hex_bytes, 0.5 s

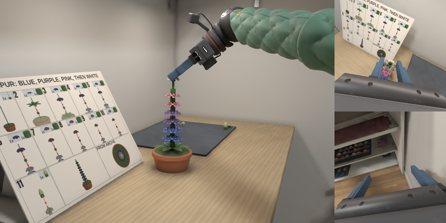R 703 517 1229, -74 54 40, 47 0 88, 110. L 18 60 870, -76 64 7, 10 0 100, 33. Base. Camera 1082, 0 18 98, 100 -1 0

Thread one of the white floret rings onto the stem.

80080080080080080000075780088B8008008008CE800800800
